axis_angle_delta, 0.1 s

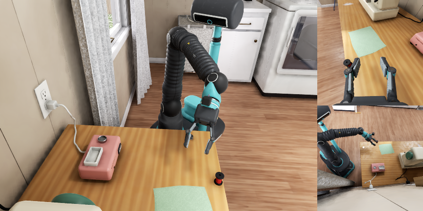R 414 471 856, 75 35 -56, 45 -89 5, 54. Camera 846 778 1351, -55 -62 -55, -75 66 1

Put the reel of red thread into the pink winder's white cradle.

position: -1.1 3.9 -1.1; rotation: 0.27 0.01 0.96 7.7
